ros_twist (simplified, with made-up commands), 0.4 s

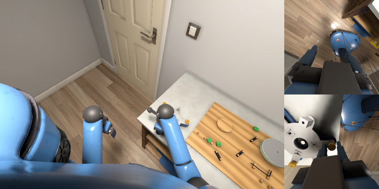R 391 6 58, 0 0 -100, -97 24 0, 34. L 264 287 110, 0 0 -100, 0 -100 0, 94. Base. Camera 98 22 836, 53 17 -83, 31 -95 0

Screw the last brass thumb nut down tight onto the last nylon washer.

right_twist: {linear: {x: 0.004, y: 0.000, z: 0.034}, angular: {x: 0.00, y: 0.00, z: 0.02}}
right_gripper: {position: 0.035}
left_twist: {linear: {x: 0.000, y: 0.000, z: 0.000}, angular: {x: 0.00, y: 0.00, z: 0.00}}
left_gripper: {position: 0.094}
cmd_vel: {linear: {x: 0.000, y: 0.000}, angular: {z: 0.000}}
